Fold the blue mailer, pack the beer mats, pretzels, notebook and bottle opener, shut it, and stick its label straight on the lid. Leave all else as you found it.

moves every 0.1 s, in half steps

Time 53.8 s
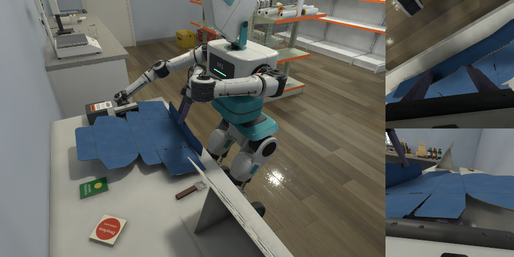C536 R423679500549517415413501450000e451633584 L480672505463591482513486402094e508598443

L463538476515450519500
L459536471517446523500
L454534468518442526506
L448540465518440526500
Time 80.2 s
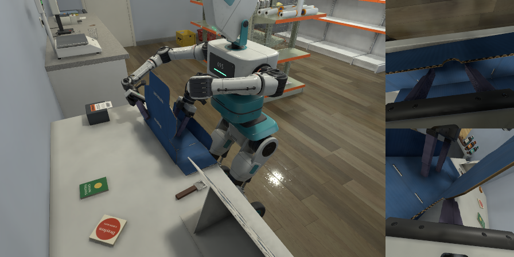C536 R439670508551537422458432440000e455620610 L472686501454586475547500412085e506598448

L504526502496500507500
L504526500496500507500
L504526500493500508500
L504526500493500508500
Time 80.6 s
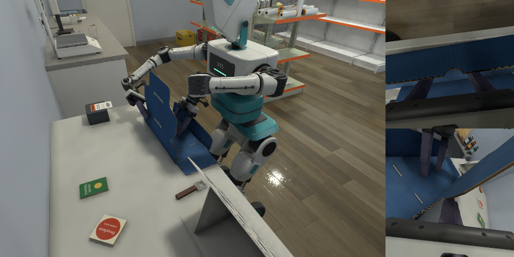C536 R439670508551537422458432440000e455620610 L472686501446579471547500412085e504599453

L504526500495500504500
L504526500497500501500
L504526500499500497500
hold
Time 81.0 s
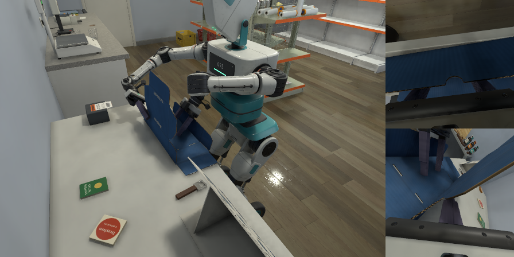C536 R439670508551537422458432440000e455620610 L472685501441574468547500412085e504600457

L503526499501500494500
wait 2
R502506505
R503506506
R507508508500502500500 L503528499
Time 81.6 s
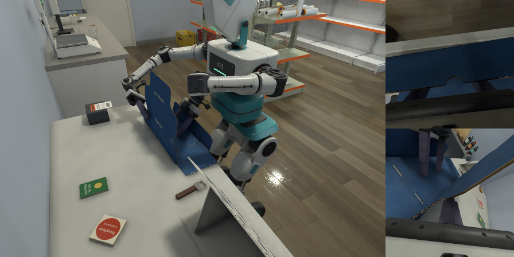C536 R439670508551537422458432440000e455620610 L472685501441574468547500412085e504600457

R511510508
R515510510500500500500
R516512509500500500500
R515514510500500500500
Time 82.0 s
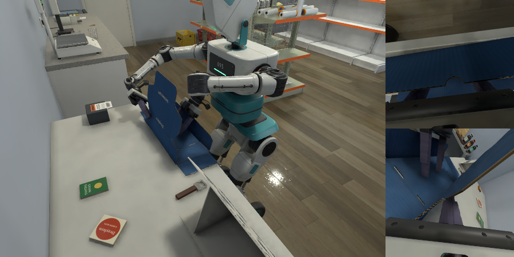C536 R441670509548537420457431442000e457620614 L472685501440574468547500412085e504600457

R517518511
R517520511503500499500
R517522511 L503528499
R517524511504500500500
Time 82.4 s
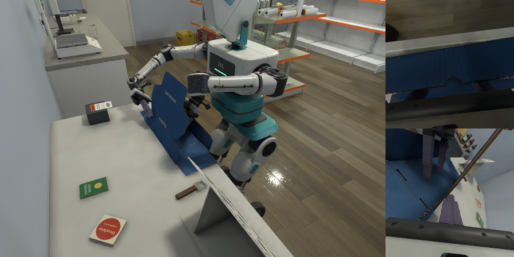C536 R443671510547536419457430443000e459620617 L472685501440574468547501412085e504599456

R518526509
R518528512504498500500
R518530512504498500500
R517532511 L503530499500500491500
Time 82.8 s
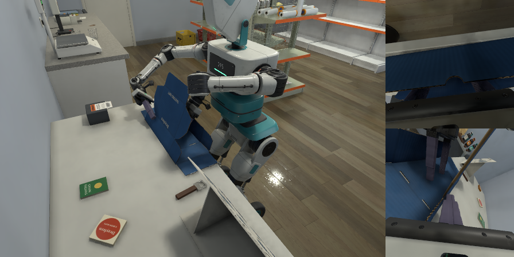C536 R446673512546537419456430444000e460620619 L472685501441574468547500412085e504600457

R509522505 L500524500
hold
L500526500
hold
L500528500
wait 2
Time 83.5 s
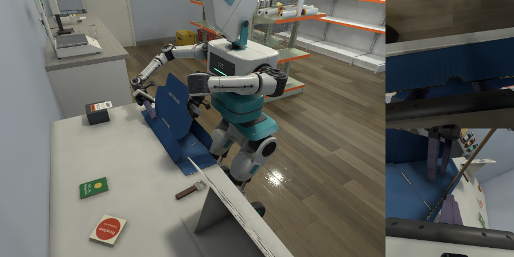C536 R446673512546536419456430444000e460620619 L472685501441574468547500412085e504600457

Le499502506
Le499488515
hold
hold
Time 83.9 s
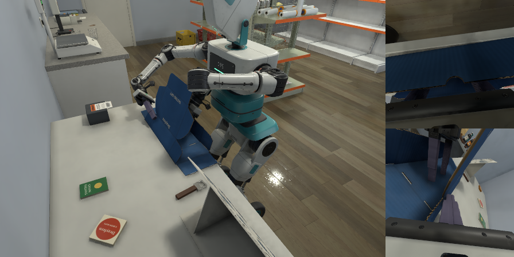C536 R446673512546536419456430444000e460620619 L472685501441574468547500412085e504597458

hold
R496510498
R489504494503498499500
R480500487503496499500
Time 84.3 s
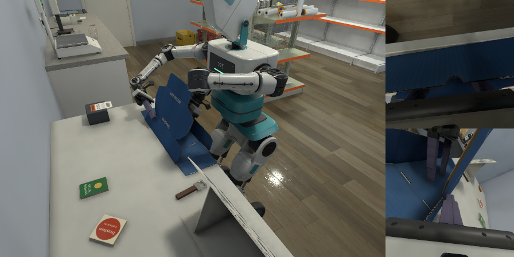C536 R446672512547537420457430443000e460620618 L472685501441574468547500412085e504597458

R473496483504494497500e478496465
R467496480503494495500
R467496482504496493500
R475500487507500490500
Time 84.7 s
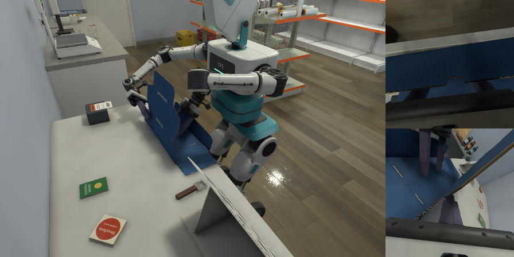C536 R439671508551536422457433440000e455620609 L472685501441574468547500412085e504597458

R480504491509504487500
R483506493509504484500
R485508494508506486500
R487508495508506486500
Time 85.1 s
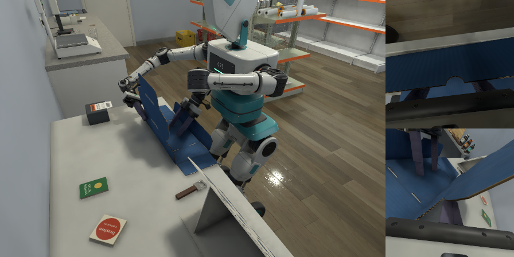C536 R436671506553536423448442437000e453621605 L472685501441574468547500412085e504597458

R486508497506506485500
R487508495506506485500
R488508496506506485500
R488508496506506485500
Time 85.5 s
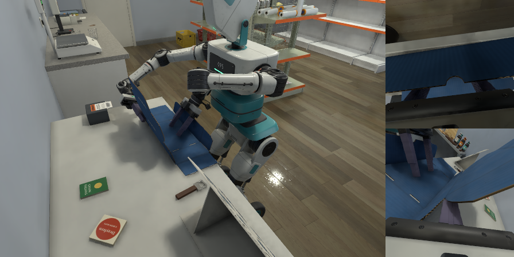C536 R434672505553533422439451437000e452622601 L472685501441574468547500412085e504597458

R490508497506506485500
R490508497506506485500
R488508496508508486500
R490508497506508485500
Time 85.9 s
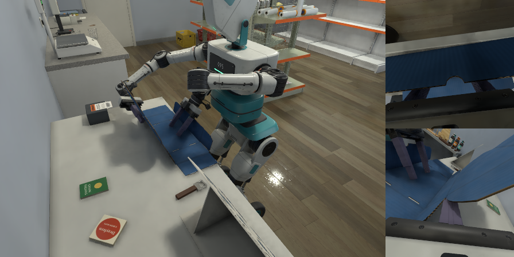C536 R432673504553531421431461439000e452623599 L472685501441574468547500412085e504597458

R489508499504506484500
R489508499506506485500
R490508497505506487500
R489508499503506486500
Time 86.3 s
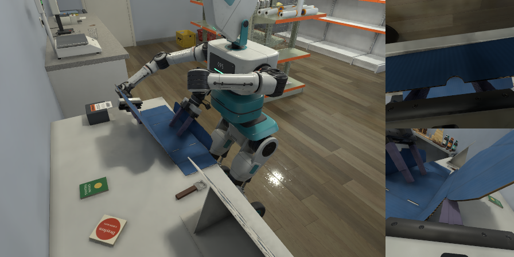C536 R430674504552528419424472441000e451625597 L472685501441574468547500412085e504597458

R488510501504506484500
R490510501505506487500
R491510500505506487500
R493510501504504488500
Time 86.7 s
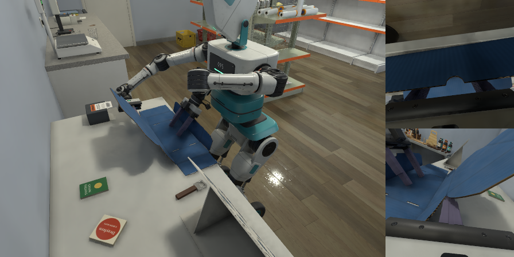C536 R428676504551525418419482444000e451627595 L472685501441574468547500412085e504597458

R494508499502504492500
hold
hold
hold
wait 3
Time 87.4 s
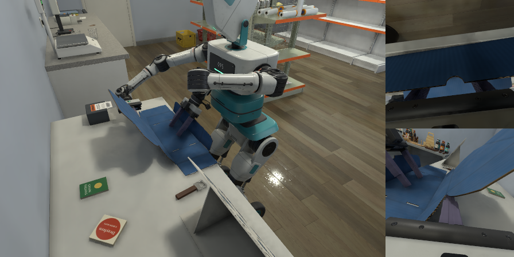C536 R428676504551524417418486445000e451628595 L472685501441574468547500412085e504597458

hold
R496504500
hold
hold
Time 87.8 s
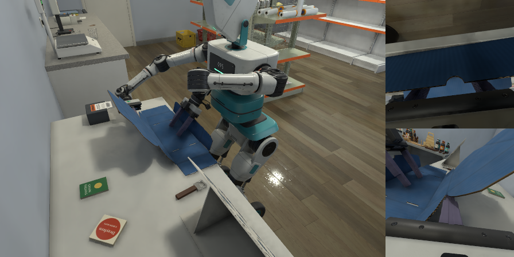C536 R428676504551524417418485445000e451628594 L472685501441574468547500412085e504597458

R496504500 L504510497508498493479e503512477
R494504499 L506494494515494490500e509514450
R495502497e497496489 L507474490519490490500e514502435
R497500496e497494489 L508456489523490492500e521486432
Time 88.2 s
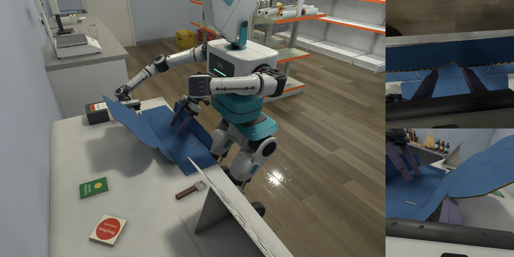C536 R426677504551524417418486445000e451628593 L474681499447581474551507414064e505598450

L508464489526488494500e524486434
L508482489528486495500
L507488488528484495500
L507490488529484497500
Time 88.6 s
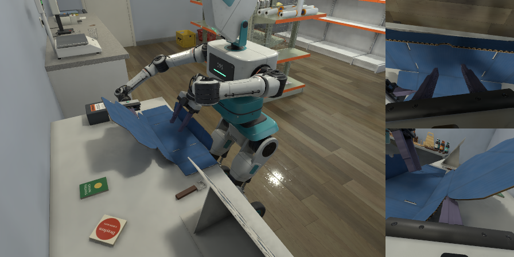C536 R426677504551524417418486445000e451628593 L475676497453587487561522424064e511597435

L507492488529484497500
L506494489528484495500
L506494489528484495500
L508496489527484496500
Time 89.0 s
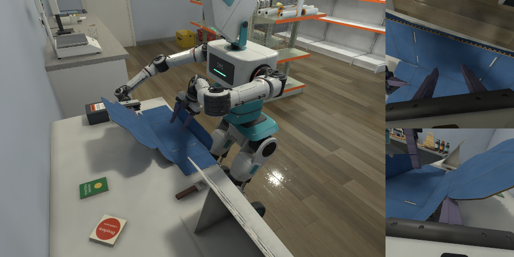C536 R426677504551524417418486445000e451628593 L477675494456590501570535438064e519600422

L508496489527484496500e540514451
L507498490530486496500e546514452
Re501502498 L506498489530486496500
L507498488528484495500
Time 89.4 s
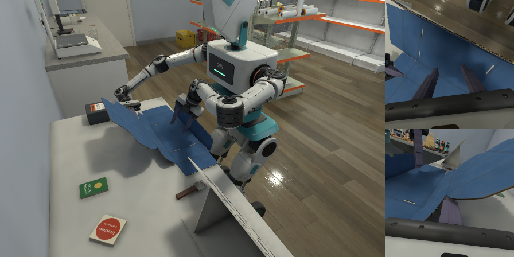C536 R426677504551524417418486445000e451628593 L478674492458589516578544456064e529603411

L507498488528484495500
L508502489526484494500
L507500490527486492500
L509500491527486492500
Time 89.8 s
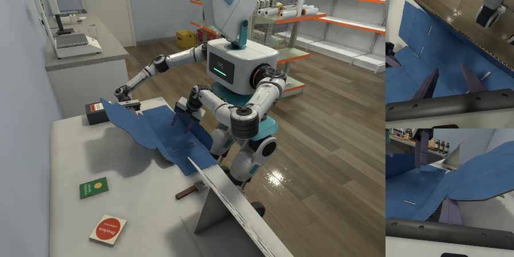C536 R426677504551524417418486445000e451628593 L480674489461587530585547475064e540608404

L509500491527484492500
L511502492527484492500
L509504491527486492500
L509504491529486493500
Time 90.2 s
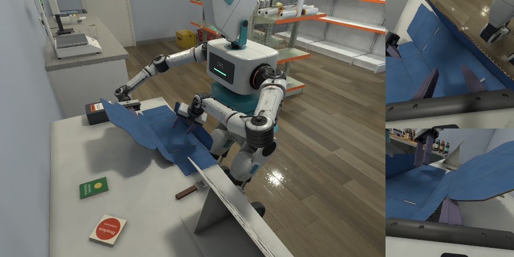C536 R426677504551524417418486445000e451628593 L482674487462582543590544496064e551613398

L511504492529486493500
L514504491528486490500
L511502492528486490500
L509502491527484492500
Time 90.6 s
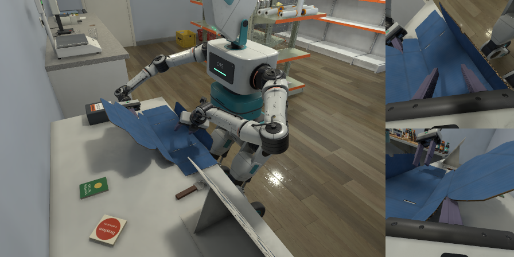C536 R426677504551524417418486445000e451628593 L485675486461574556592537515064e562617395

L512504491527484492500
L512504491527486492500
L509504491529490493500
L509504491530492491500
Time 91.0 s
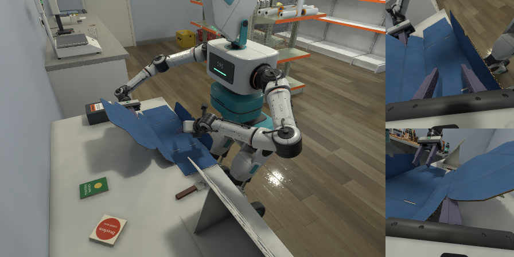C536 R426677504551524417418486445000e451628593 L487676483460563567592526531064e573620394

L509506491530492491500
L509508491532490492500
L510510490532490492500
L509508491529492493500
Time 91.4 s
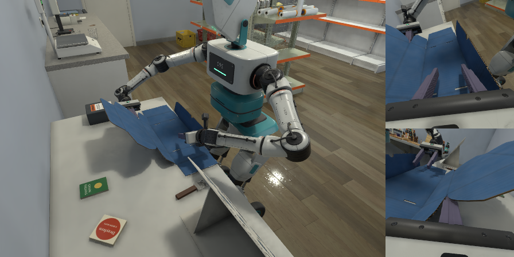C536 R426677504551524417418486445000e451628593 L489677481458548577590511542064e581625395

L509508491529494493500
L508508493526494494500
L506508494521494495500
L506506494515496497500
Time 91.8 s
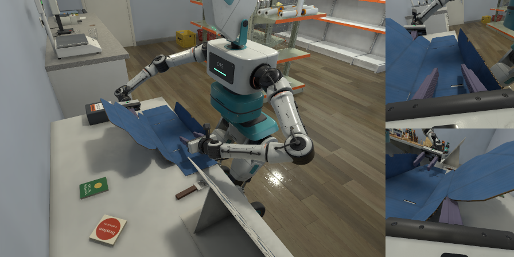C536 R426677504551524417418486445000e451628593 L491679479457536583588499547064e586630397

L504504497508498498500
hold
hold
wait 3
R502500501
